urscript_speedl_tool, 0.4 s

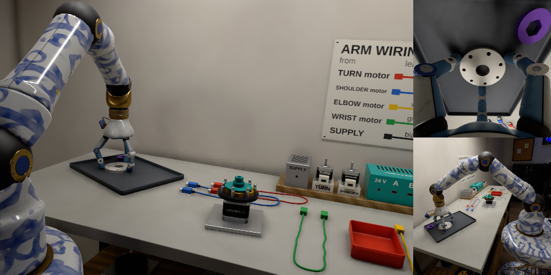R -258 328 1031, 0 100 0, 95 -1 32, 87, tips 0 -50 147, 45 26 146, -45 26 146. Base. Camera 346, 1 21 98, 100 -6 0

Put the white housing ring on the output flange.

speedl(in_tool([-0.002, -0.001, -0.021, 0.00, 0.00, 0.00]), a=5)
rq_move(134)
set_thumb([0.000, 0.016, -0.002])
set_index([-0.021, -0.012, -0.003])
set_middle([0.020, -0.012, -0.003])
set_base([0.000, 0.000, 0.000])
